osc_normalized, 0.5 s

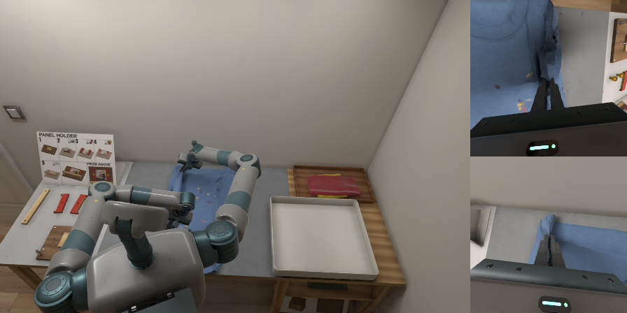R 815 -261 48, 46 29 -84, -30 -84 -45, 5. L 452 -93 48, 18 41 -90, 37 82 44, 8. Base. Camera -410 -81 1349, 66 -27 -70, -37 -93 2

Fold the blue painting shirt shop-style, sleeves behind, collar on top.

[-0.027, -0.062, -0.014, 0.017, -0.006, 0.001, 0.95, -0.026, -0.058, -0.011, -0.016, 0.010, 0.000, 0.92, 0.000, 0.000, 0.000]
